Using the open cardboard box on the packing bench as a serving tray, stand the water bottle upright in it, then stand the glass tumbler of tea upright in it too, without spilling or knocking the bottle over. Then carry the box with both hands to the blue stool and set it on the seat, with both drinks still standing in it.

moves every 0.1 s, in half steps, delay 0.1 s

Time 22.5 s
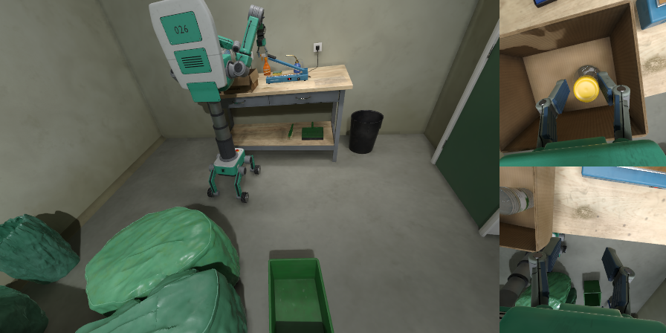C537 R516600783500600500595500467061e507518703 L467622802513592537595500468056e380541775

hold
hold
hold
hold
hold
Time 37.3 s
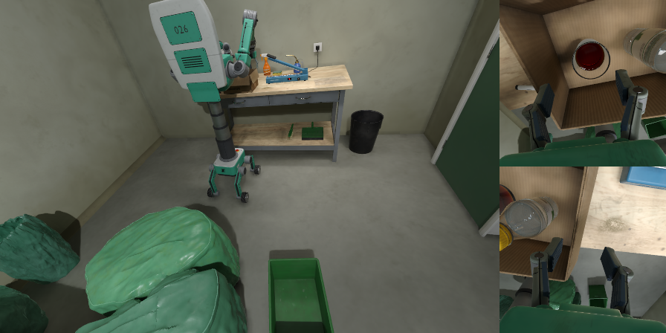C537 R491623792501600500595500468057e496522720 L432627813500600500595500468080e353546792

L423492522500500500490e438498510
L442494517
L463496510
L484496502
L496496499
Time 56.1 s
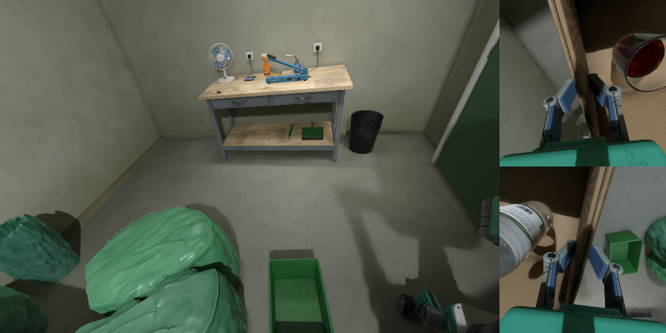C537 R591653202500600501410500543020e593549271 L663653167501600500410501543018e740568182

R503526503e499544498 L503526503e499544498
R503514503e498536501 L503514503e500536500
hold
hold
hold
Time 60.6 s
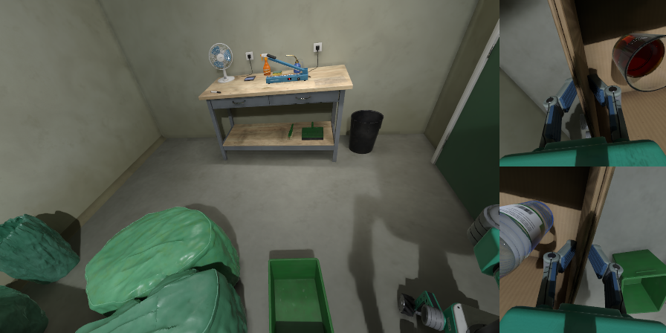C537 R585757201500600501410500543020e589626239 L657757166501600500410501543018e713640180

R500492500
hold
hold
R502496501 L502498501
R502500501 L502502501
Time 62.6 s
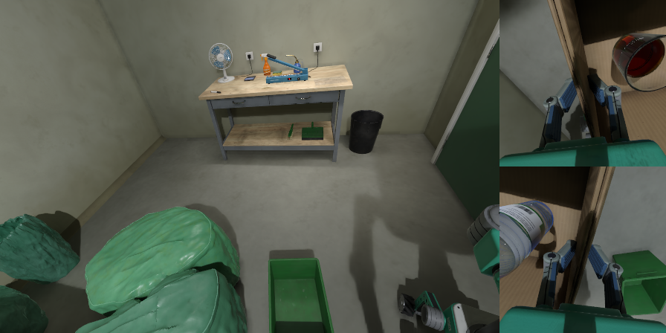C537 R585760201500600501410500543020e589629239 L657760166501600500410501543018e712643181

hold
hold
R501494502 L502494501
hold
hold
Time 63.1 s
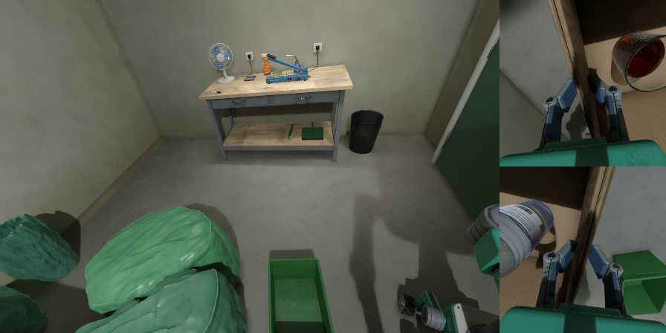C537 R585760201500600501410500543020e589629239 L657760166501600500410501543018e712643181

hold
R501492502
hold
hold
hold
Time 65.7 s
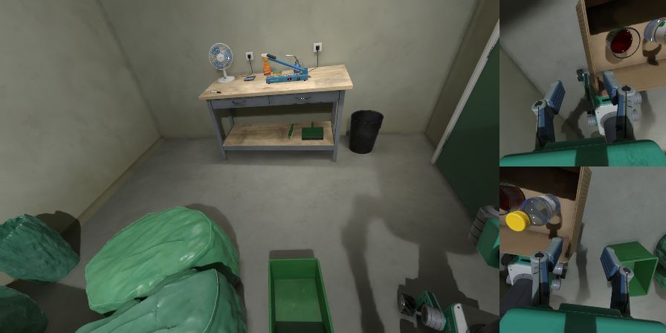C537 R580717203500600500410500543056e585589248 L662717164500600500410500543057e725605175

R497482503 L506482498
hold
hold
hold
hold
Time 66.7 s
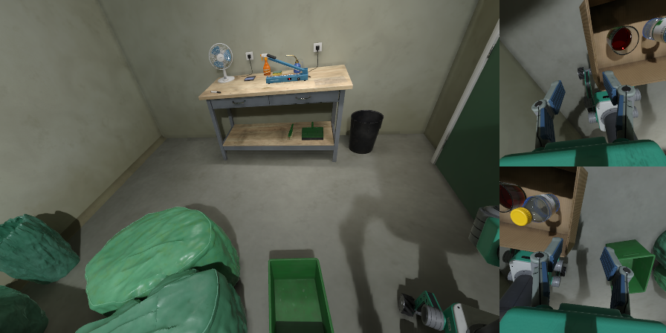C537 R579714204500600501410500543057e585588249 L663714163501600500410501543057e725604175

hold
hold
hold
hold
hold
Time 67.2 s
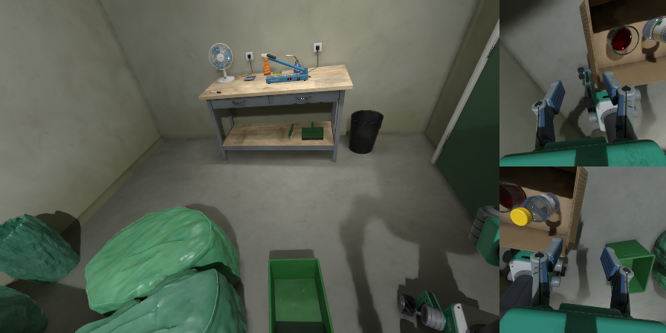C537 R579714204500600501410500543057e585588249 L663714163501600500410501543057e725604175

done
